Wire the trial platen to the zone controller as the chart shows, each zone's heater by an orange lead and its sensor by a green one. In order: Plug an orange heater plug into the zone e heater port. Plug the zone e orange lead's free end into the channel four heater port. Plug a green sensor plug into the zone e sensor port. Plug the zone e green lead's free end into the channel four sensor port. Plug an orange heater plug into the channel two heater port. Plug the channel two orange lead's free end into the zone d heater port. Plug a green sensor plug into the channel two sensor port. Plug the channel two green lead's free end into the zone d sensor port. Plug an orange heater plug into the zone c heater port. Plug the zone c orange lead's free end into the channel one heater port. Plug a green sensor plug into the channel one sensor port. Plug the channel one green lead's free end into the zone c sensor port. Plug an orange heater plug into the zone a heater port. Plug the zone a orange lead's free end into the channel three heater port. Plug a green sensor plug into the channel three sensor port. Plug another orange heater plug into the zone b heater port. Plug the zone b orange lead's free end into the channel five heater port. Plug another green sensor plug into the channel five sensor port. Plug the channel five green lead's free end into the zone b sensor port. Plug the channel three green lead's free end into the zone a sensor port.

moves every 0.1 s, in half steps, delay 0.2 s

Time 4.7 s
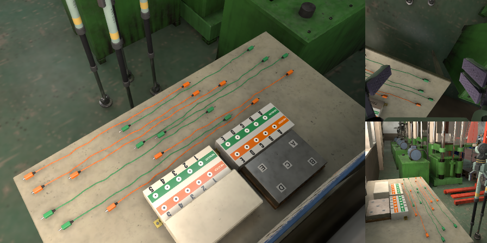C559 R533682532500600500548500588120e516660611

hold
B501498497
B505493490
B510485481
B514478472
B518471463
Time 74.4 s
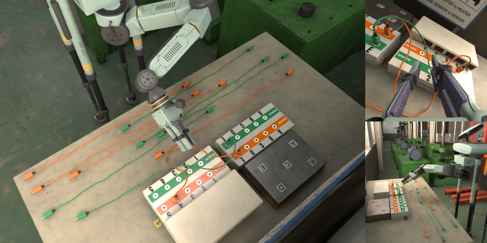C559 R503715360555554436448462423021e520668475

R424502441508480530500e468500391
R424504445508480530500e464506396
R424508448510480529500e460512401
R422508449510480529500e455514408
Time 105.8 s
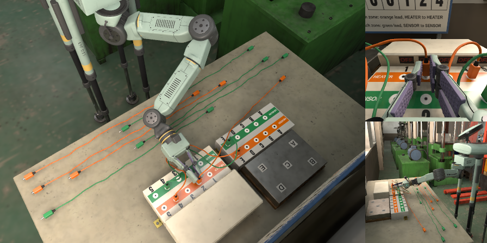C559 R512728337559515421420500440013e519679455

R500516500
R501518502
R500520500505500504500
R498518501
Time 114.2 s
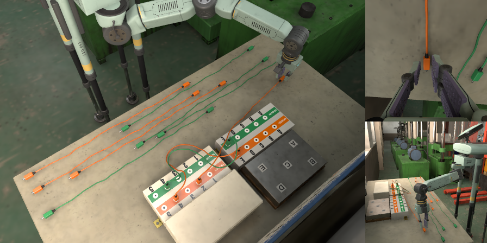C559 R611742457515598515431500572021e522676491

R500508500
hold
hold
hold
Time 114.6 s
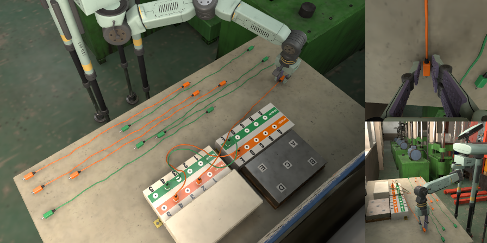C559 R610745457515598515431500572021e522678491

R499500498500500500479
hold
R500500500
hold
hold
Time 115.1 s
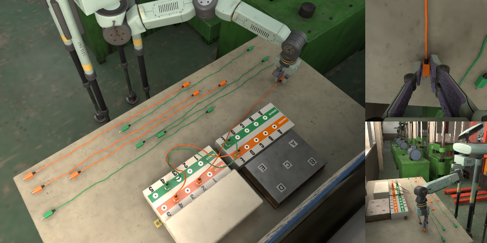C559 R610745456515598515431500572014e522678491

hold
hold
hold
R497490499498500501500
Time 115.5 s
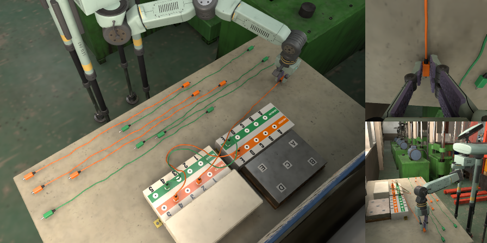C559 R610745457515598515431500572013e522678491

R493480497497502502500
R479466490491504504500
R462458482483504507500
R447452475475506512500
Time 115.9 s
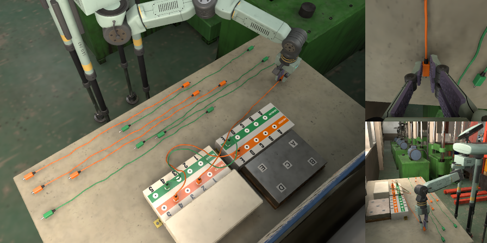C559 R609743456514598513431501573013e522677492

R435454469470510516500
R435458464466510518500
R435462462465508519500
R437466463465508519500e484502547
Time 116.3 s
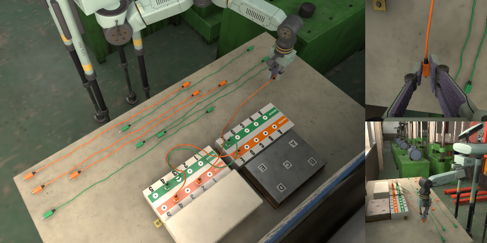C559 R598733450507600494435509575013e519671502

R435468464465508519500
R435468464463508517500
R434470463465508519500
R434472463465506519500
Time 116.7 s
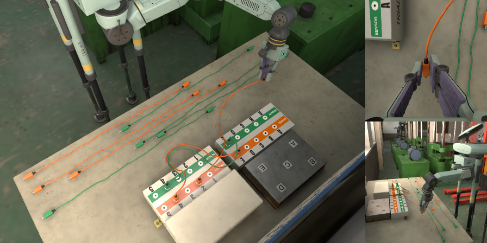C559 R584726443493595470437520575013e515671513

R434474463463506520500
R435474462463506520500
R436472459463504520500e490540536
R435472457465504519500
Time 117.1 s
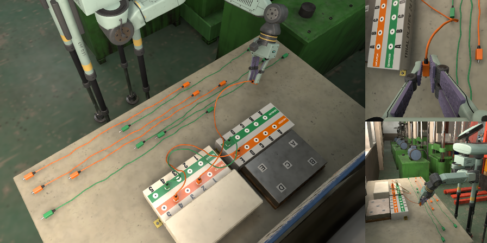C559 R570720435480583447438531572013e512677522

R439474459465504519500
R438476458466502521500
R438474458466500521500
R438474455467498522500e488558522
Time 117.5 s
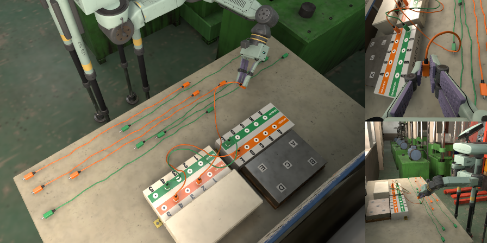C559 R557714426468563429435539565013e510686529

R441476453467496522500e488560518
R445478450467494522500e487562516
R445480450468492524500
R451482449472486523500
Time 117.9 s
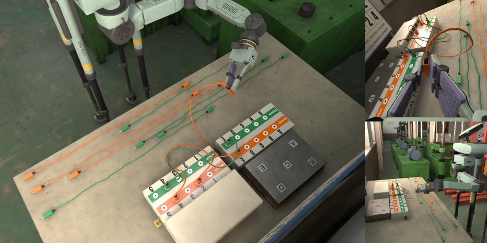C559 R544709416462539416427543553013e508698534

R457486447475482524500
R468490449480478523500
R476496451482474524500
R486502458488470522500
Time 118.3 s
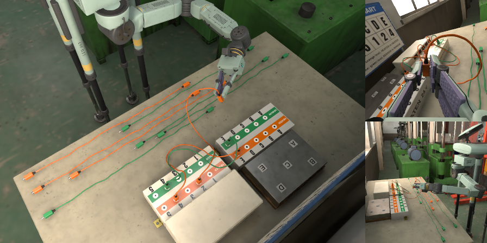C559 R534706405467516407415538537013e505710536

R494506463493468522500
R501508466496466519500
R508510468498464518500
R513512469500464517500
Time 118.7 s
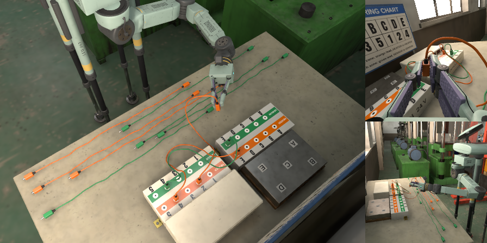C559 R531706396486505401404525515013e502716538

R517514472502464518500
R521516474506464516500
R525518476506464513500
R529522475506464513500e527402458
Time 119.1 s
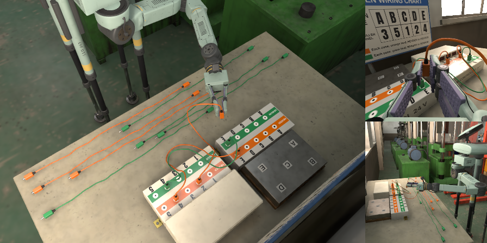C559 R534708390511505401401512490013e504705538

R534524475507464514500e530412444
R540526473509462513500e531416431
R545528470508462512500e532422418
R550534466509464510500e531442409
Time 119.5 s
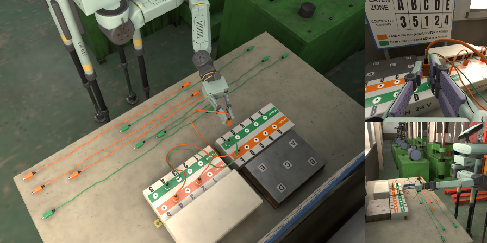C559 R541712384535511407406503465013e509686531

R555538460509466510500e532460404
R553538457507476507500
R545532460505486504500
R530524470
